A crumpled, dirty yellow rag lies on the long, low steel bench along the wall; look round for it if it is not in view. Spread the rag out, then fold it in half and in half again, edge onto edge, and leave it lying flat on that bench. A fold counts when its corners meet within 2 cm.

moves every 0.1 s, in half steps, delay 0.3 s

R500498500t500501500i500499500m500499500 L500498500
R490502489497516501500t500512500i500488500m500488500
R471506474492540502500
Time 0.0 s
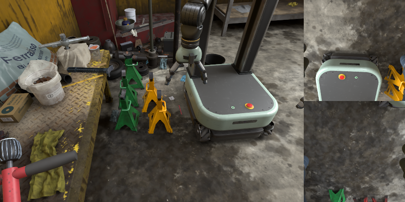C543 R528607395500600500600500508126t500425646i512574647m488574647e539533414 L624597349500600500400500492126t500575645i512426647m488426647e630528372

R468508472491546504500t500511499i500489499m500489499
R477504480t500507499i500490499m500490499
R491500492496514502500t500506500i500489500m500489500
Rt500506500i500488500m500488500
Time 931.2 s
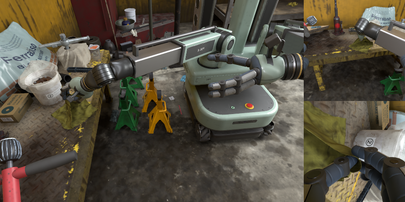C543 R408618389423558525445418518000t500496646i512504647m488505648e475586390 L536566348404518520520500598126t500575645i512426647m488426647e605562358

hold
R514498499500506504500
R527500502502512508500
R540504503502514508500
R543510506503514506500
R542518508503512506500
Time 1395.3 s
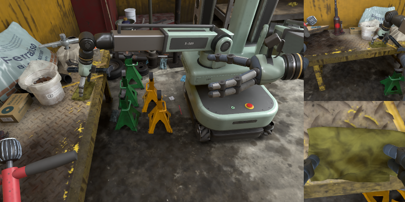C543 R409636428466594502497497600094t500441646i512548647m488556647e453582435 L536566348404518520520500598126t500575645i512426647m488426647e605562358

R499504497500498500500
R496502495500496500500
R495500493500494500500
R493500491500494500500
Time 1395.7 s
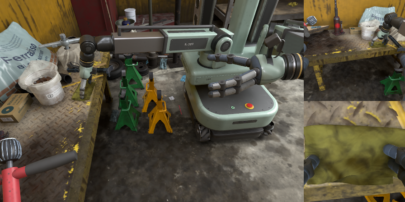C543 R409638428466594502497496600094t500441646i512548647m488556647e453584434 L536566348404518520520500598126t500575645i512426647m488426647e605562358

R493500491500492500500
R493500491499492502500
R493500491499492502500
R493500491500494500500
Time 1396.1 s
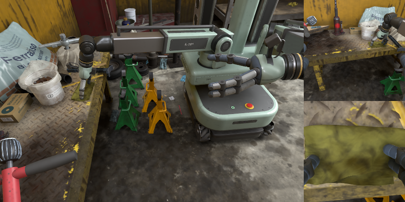C543 R408638427466594502494496600094t500441646i512548647m488557647e452584434 L536566348404518520520500598126t500575645i512426647m488426647e605562358

R494500490500494500500
R494500490500494500500
R497500494500494500500
hold
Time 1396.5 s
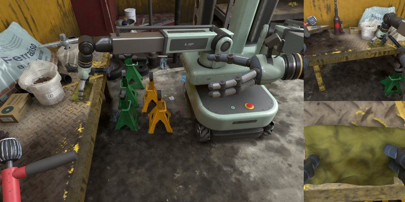C543 R407638426466594500490497599094t500441646i512548647m488557647e451584434 L536566348404518520520500598126t500575645i512426647m488426647e605562358

hold
hold
R501496498
R501488498
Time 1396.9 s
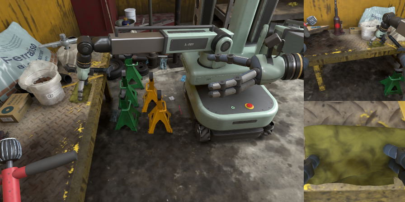C543 R406638425466594499487496599094t500441646i512548647m488557647e451584433 L536566348404518520520500598126t500575645i512426647m488426647e605562358

R504478498
R508468498
R513462498
R513462498
hold
